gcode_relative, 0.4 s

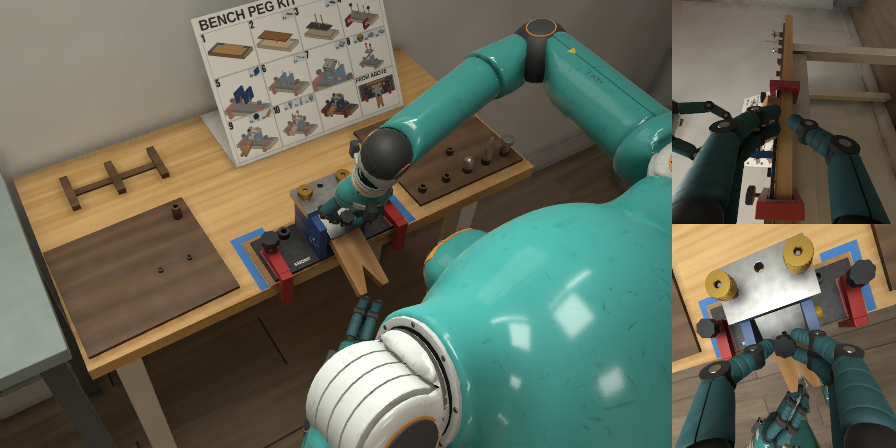R 432 -3 109, 37 -1 -93, -27 -96 -10, 16, tips 0 -18 144, 12 15 146, -12 15 146. L 313 19 -7, 64 -77 0, 1 0 -100, 6, tips 0 12 145, 12 -11 147, -12 -11 147. Base. Camera -166 425 934, 54 -37 -75, -53 -85 3

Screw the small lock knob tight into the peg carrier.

T1 G91 G1 X3.4 Y0.0 Z-8.1 A0.0 B0.0 C0.0 S0.8
T2 G91 G1 X0.0 Y0.0 Z0.0 A0.0 B0.0 C0.0 S6.5
